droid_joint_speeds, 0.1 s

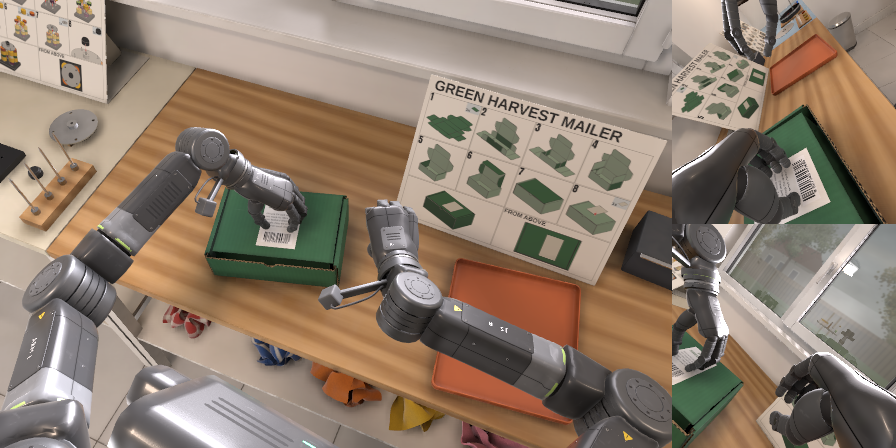R joints 63 34 -70 121 7 -71 67, 524 -36 961, 51 15 -85, 81 24 53, 18, tips 15 30 125, 21 63 125, 4 63 125, -12 64 121, -27 66 109. L joints 65 31 -53 66 90 -78 -58, 572 160 861, 0 0 -100, -15 99 0, 33, tips 15 -24 124, 21 -71 125, 4 -72 125, -12 -72 122, -27 -75 109. Torso joints 269. Base. Camera 21 -95 1728, 55 14 -83, 20 -98 -3

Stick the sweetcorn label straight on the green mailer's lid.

[0.00, 0.00, 0.00, -0.01, 0.00, 0.01, 0.00, 0.81, 0.000, 0.000, 0.000, 0.000, 0.000, 0.000, 0.000, 0.000, 0.000, 0.000, 0.000, 0.000, 0.000, 0.000, 0.000, -0.19, 0.18, 0.02, 0.42, -0.03, 0.08, 0.18, 0.67, -0.003, 0.106, 0.008, 0.003, -0.050, 0.000, 0.000, -0.019, 0.010, 0.000, 0.000, 0.000, 0.000, 0.000, 0.000, 0.000, 0.000, 0.000, 0.00]
